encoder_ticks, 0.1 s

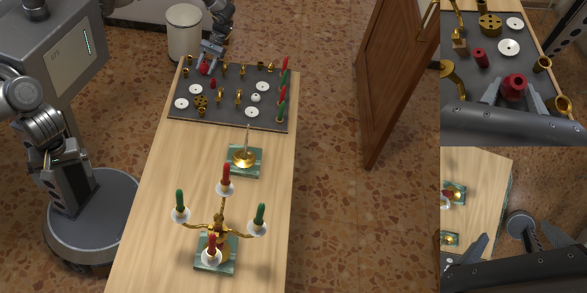R joints 153 53 -125 133 -80 37 -152, 360 -359 1240, 0 0 -100, -72 -70 0, 110. L joints 71 71 -123 66 -46 57 -9, 326 546 855, -9 -69 -72, -99 14 0, 50. Torso joints 826. Base. Camera 951 -783 2200, -23 57 -79, 91 41 4
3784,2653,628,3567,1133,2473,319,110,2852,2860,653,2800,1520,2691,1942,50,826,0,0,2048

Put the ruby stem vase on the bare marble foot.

3785,2655,628,3568,1132,2473,319,110,2892,2880,650,2831,1482,2675,1936,39,826,0,0,2048
